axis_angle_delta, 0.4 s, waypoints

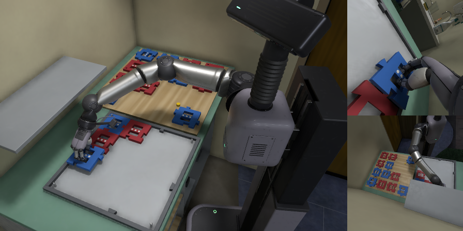R 614 -15 858, 11 -4 -99, 31 95 0, 11, tips 11 27 104, 19 51 105, 5 51 105, -9 36 47. Base. Camera 236 582 1655, 6 -72 -69, -100 -9 0

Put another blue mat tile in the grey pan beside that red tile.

position: 0.0 0.1 0.0; rotation: 0.73 0.01 -0.69 1.5; gripper: 0.0; thumb: 0.2 1.6 -0.5; index: -0.1 -0.9 -0.3; middle: 0.0 -0.7 -0.3; ring: 0.0 0.0 0.0
